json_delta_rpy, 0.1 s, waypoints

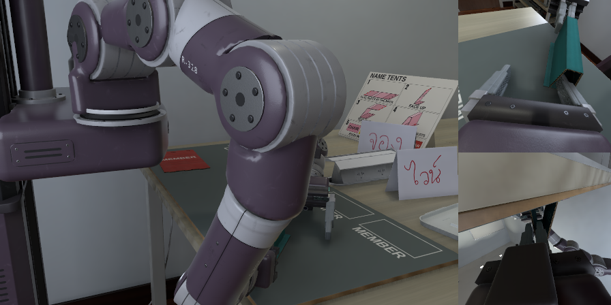R 279 -221 61, 68 71 -19, -73 69 -1, 10. L 404 -141 32, -49 -70 -51, -81 59 -2, 94. Base. Camera -1 -793 400, 34 90 -27, 93 -36 0

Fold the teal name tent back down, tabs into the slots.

{"right": {"position": {"x": -17.4, "y": -19.6, "z": 5.0}, "rotation": {"roll": 0.3, "pitch": 0.5, "yaw": 0.1}}, "left": {"position": {"x": -0.5, "y": -0.4, "z": -1.3}, "rotation": {"roll": 0.4, "pitch": -0.5, "yaw": 0.2}}, "base": {"forward": 0.1, "left": -0.1, "turn_left": 0.0}}
